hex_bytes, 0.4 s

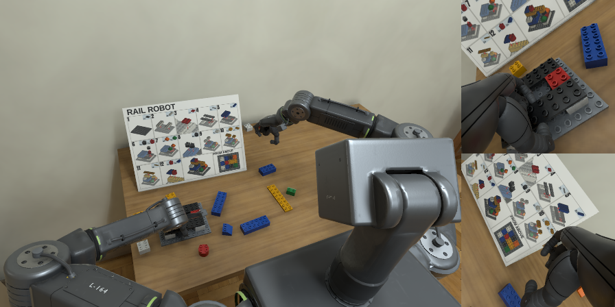R 147 598 788, 0 100 0, -73 0 69, 26, tips 13 13 91, 13 66 91, 5 37 62, -8 34 55, -18 33 50. L -114 763 538, 18 98 -3, 35 -9 -93, 20, tips 13 -17 90, 14 -63 91, 5 -38 52, -9 -36 47, -18 -36 42. Base. Camera 789, 3 64 76, 100 -4 0

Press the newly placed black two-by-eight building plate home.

800800800800800800AF380080080080080080080080080080080080080080080083C7C172F8D57417F4CE980A7AD7F28028497EC80080F87580681386A80A81F859800800800
